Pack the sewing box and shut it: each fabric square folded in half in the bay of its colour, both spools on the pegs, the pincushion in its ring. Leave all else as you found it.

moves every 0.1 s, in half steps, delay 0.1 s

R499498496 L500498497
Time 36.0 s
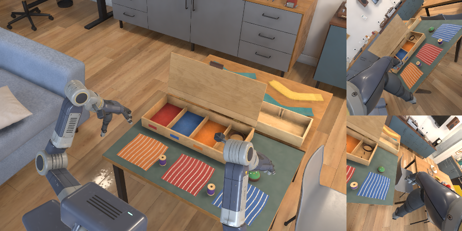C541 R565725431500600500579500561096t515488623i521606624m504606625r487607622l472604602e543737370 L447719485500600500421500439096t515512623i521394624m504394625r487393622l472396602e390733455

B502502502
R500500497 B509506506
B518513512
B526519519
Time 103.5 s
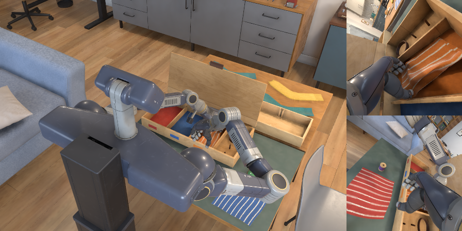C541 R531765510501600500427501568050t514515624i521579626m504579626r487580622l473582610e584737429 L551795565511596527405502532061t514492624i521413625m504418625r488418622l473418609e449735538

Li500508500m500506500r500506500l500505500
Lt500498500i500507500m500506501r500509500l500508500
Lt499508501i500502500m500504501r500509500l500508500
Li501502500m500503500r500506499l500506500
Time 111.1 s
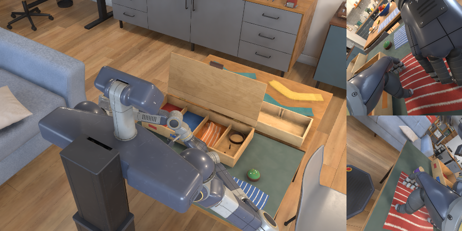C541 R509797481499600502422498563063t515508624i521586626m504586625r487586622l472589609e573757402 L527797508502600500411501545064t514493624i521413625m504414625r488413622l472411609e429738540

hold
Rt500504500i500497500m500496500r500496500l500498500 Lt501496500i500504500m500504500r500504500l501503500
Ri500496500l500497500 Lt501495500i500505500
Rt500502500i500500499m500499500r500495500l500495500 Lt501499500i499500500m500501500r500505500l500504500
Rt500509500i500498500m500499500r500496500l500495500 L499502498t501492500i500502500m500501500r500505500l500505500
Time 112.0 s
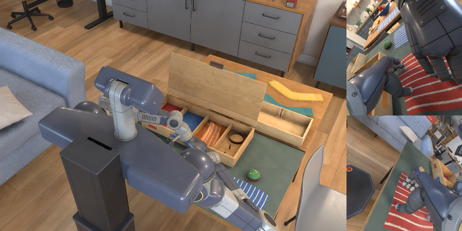C541 R509797481499600502422498562058t515509624i521582625m504582625r487579622l473581610e573757402 L527797508502600500411501545052t515486624i521421626m504418625r488421622l473419610e429738540

Rt500499500i500498500r500499500l500499500 Lt501492499i500506499m500506499r500506500l500506500
Rt500504500i500499500m500500501r500496500l500496500 L497502499t500496500m500506500r500506500l500506500
Rt500509500i500496500m500498500r500495500l500495500 L497502499t500499500i500503500r500505500l500505500
Rt501516498i500492499m500497499 Lt500501501r500504500l500504500
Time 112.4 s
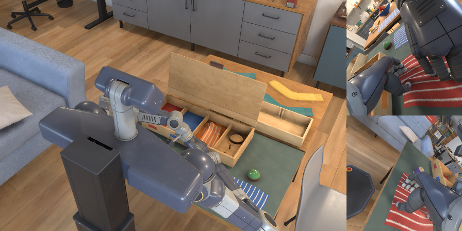C541 R509797481499600502422498562047t515514624i521576625m504577625r487577622l473579610e573757402 L527797508502600500411502545034t516474623i521425625m504423624r488426622l473424610e429738540

Rt501517498m500496499 L500504500t500500501i500502500m500503500r500503500l500503500
Rt501516497i500494499m500496499r500497500l500497500 Lt500494499i500504500m500504500r500503500
Rt501510498i500495499m500495499r500496500l500495500 Lt500491498i500506499m500505499l500502500
Rt501507499i500495500m500495500r500495500 L497504499i500505500m500504500r500502500l500502500
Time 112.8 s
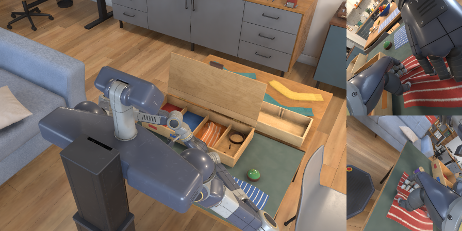C541 R509797481498600502422498562028t516528623i521568624m504574624r487571622l472573610e573757402 L527797508502600500411502545030t516473623i521429625m504428625r488431622l473429610e429738540

Rt500502500r500496500l500496500 Lt500496499i500502500r500502500l500503500
Rt499498501i500499501r500496500l500497500 Lt500502501r500503500l500503500
Rm500498500r500496500l500496500 Lt499504502l500503500
Rt499496501l500496500 Lt499504502r500502500
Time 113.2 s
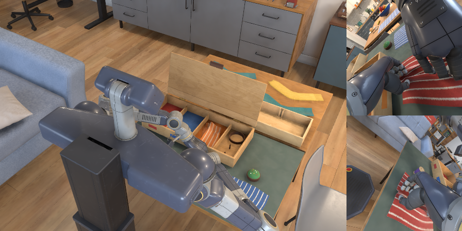C541 R509797481498600502422497562018t516533622i521564624m504569624r487566622l472568610e573757401 L527797508502600500411502545020t516467622i521433624m504431624r488434622l472432610e429739540

Rt500496501r500497500 Lt500504501
Rt500496501i500501500r500499500 Lt500504501i500499501
R503500498t500495502i500503501m500501501r500502500l500503500 L495504503t500506501i500498501m500499501r500498500l500498500
R508500495t499492502i500507501m500504501r500508500l500508500 L492502505t500509502i500496501m500496501r500493500l500493500
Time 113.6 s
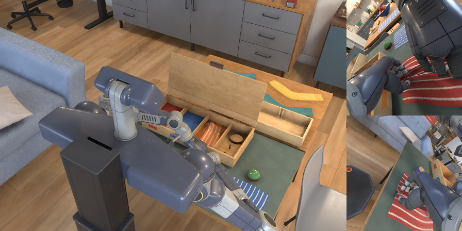C541 R509797481498600502422497562020t516531623i521564625m504568624r487562622l472564610e573757401 L527797508502600500411502545021t516468623i521433625m504432625r488436622l472434610e429739540

R509500492t499487502i500511501m500508501r500514500l500511500 L487502506t499514501i500492500m500492500r500489500l500489500
R507502493t499491501i500505500m500503500r500508500l500507499 L487504506t499509501i500496500m500497500r500493500l500493500
R506502494t500484500i500509500m500508500r500510500l500511499 L490504506t499516501i500491500m500492500r500491500l500491499
R508502495t500489500i500502500m500501500r500502500l500503500 L492504505t500513501i500496500m500497500r500496500l500496499
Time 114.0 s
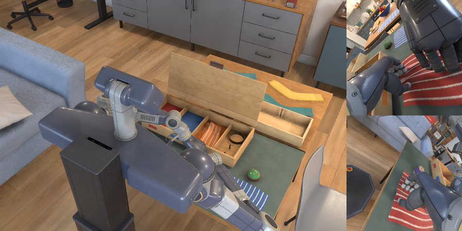C541 R510797480498600502422497562034t515525624i521573626m504574625r487574622l472574610e573756399 L525797509502600500411502546034t515475624i521426625m504425625r488426622l472424610e427739540

R507502496t500482500i500507500m500507500r500507500l501506500 L492504505t500519500i500492500m500493500r500493500l500493500
R504502495t500485500l500504500 Lt500518500i500497500m500497500
Rt500486500l500505500 L494504502t500517500
L494502502t500514500
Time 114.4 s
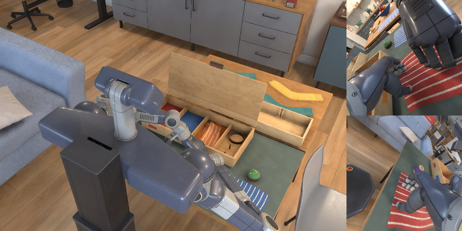C541 R512797479498600502422497562052t515513624i521580626m504580625r487580622l473581609e573755398 L525797510502600500411502545052t515485624i521418625m504419625r488419622l472416609e426739540

hold
Rt501495500
Lt500495500i500503500m500501500r500506500l500506500
Rt501496500 Lt500484499i500507499m500504499
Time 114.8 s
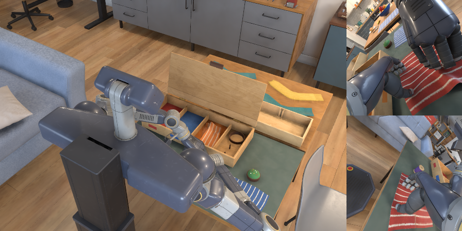C541 R512797479498600502422497562058t514509624i521581626m504581625r487582622l472584609e573755398 L524797510502600500411502545059t516493624i521418625m504419625r488418622l472416610e426739540

Rt502497500 Lt500476498i499510499m500505499
Rt502498500 Li500508499m500505499r500503499l500502500
Lt500487499i500505500m500505500r500505500l500505500
Rt502500501 Lt500497500i500503500m500506500r500507500l500507500
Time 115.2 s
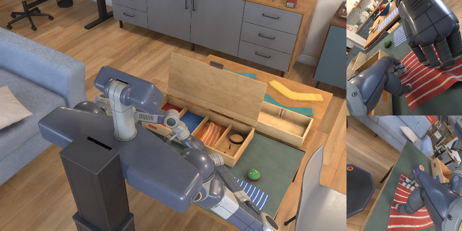C541 R512797479498600502422498562058t514508624i521581626m504581625r487582622l472584609e573755398 L524797510502600500411502545034t516475623i521428625m504423624r488424622l472422610e426739540

R499502498t501502501i500499500m500499500r500496500l500495500 Lt500502500r500507500l500507500
Rt501503501i500501500m500501500r501500500l501500500 Lt500503500m500505500r500506500l500506500
Rt501503500m500501500r500501500l500501500 Lt500503501
Ri500501500m500501500 Lt500503501
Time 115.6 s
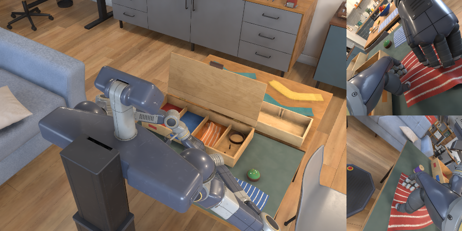C541 R512797479498600502422498562056t515510625i521581626m504581625r487580622l472582609e573755398 L524797510502600500411502546028t516472623i521430625m504428625r488431622l472429610e426739540

Lt499503501i500500501m500502500
Rt501503500 Lr500502500l501502500
Lm500502500
R497498499 L497498499i500501500
R496490500t501504500i500498500m500498500r500498500l500499500 L497490499l500501500
R497486499498492501500t500501500i500499500m500499500r500494500l500494500 L497486499500496500500t500503500i500499500m500500501r500499500l500499500
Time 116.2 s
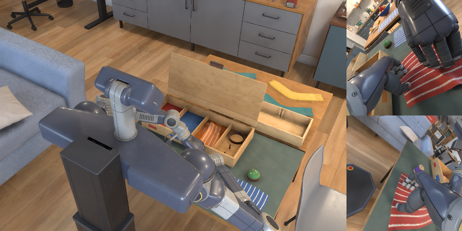C541 R512797479499600502422498562055t515512625i521581626m504582625r487582622l472584609e573755398 L524797510502600500411502545029t515475624i521431625m504430625r488436622l473434610e426739540

R502484499498480501500t500506500i500496500m500498500r500494500 L498484497499490498500t500501500m500499500r500496500l500496500
R503490501500476500500t500504500i500495500m500495500l500497500 L498490497499492498500t500503500i500496500m500496500r500491500l500491500
R501498502500478500500t500504500i500495500r500497500l500497500 L497500499500496500500t500503500i500496500m500496500r500491500l500491500
R500506500501486502500t500503500i500496500m500495500 L497508499
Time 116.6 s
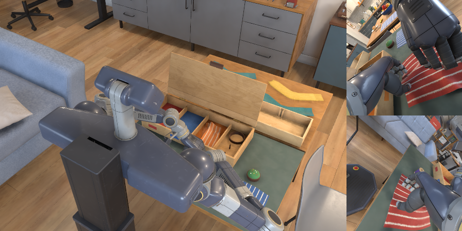C541 R513794479498600501416498554049t515516625i521579626m504580625r487577622l472578609e576753402 L524794510503600499409503542032t515477624i521430625m504430625r488433622l473431610e425738540

R502510499t500506499i500496499m500499499 L499510498
R499508498t499500500i500499500m500499500 L499506498
Rt499500500m500499500
hold
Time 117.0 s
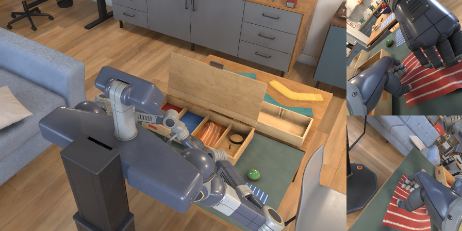C541 R513796479497600501412497547038t515521624i521573625m504575625r487574622l472576609e576753403 L524796510502600499409502541038t515480624i521426625m504427625r488425622l473424610e424739540

hold
hold
R497500499499500498500 L501502497
R496504498499498498500 L501504494
R496506498 L500506496
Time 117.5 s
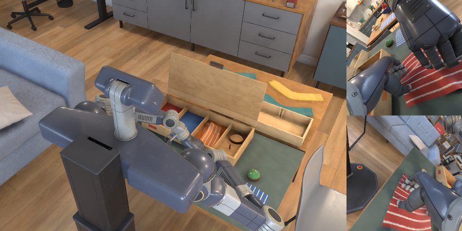C541 R513796479498600500412498547040t515520624i521574626m504574625r487574622l472576609e576753403 L524796510502600499409502541038t515480624i521426625m504427625r488425622l473424610e425739540

R497504499 L499504498
R497504499 L499506498
R497504499
R499504498 L497504499t501500501
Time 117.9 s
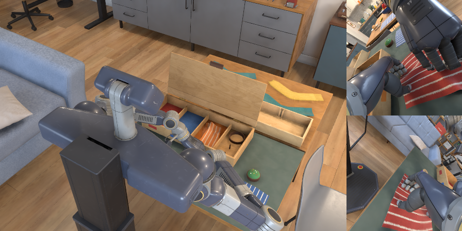C541 R512797479498600500411498546040t514519624i521574626m504574625r487574622l472576609e576753403 L524797509502600500409502541039t514481624i521426625m504427625r488425622l473424610e425739540

R500504500t501501500 L498504501497500499500
Lt501500501
L497504499
hold
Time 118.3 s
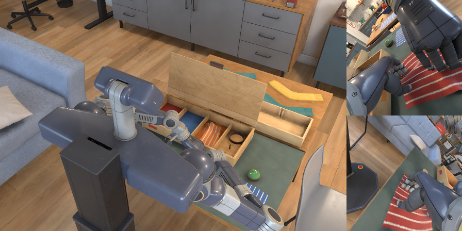C541 R512797479498600500411498546040t515519624i521574626m504574625r487574622l472576609e576753404 L524797509502600499409503541039t515480625i521426625m504427625r488425622l473424610e425739540

hold
Ri500498500r500495500l500496500 Lt500498500i500501500m500501500r500506500l500504500
R497504499t501507499i500496499m500499500r500494500l500494500 L501504497t501492498i500504499m500502499r500507500l500506500
R496502500t501512498i500493499m500497500 Lt501487497i500507499m500504499
R494502502t501516497i500492498m500496499 L502502496t501484497i500507499m500504499l500503500
Rt501514497m500496499r500498500l501498500 L504500495l500502500
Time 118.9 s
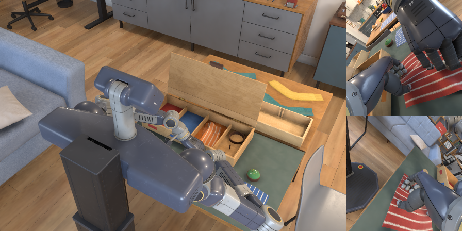C541 R512797479499600500411499546035t515521624i521570625m504573625r487569622l472571609e576753404 L524797509502600499409502541032t515476624i521430625m504429625r488432622l473429610e425739540

R496502500t501509498i500495499m500496499r500497500l501497500 L504502495t501491498i500504499m500503499r500502500l500503500
Rt500505499i500496500r500497500l500497500 Lt500494499i500504499m500503500r500504500l500504500
Rm500497500r500497500l500497500 Lm500503500
Rt500503500i500497500m500497500r500497500l500497500 Li500503500m500503500r500503500l500503500
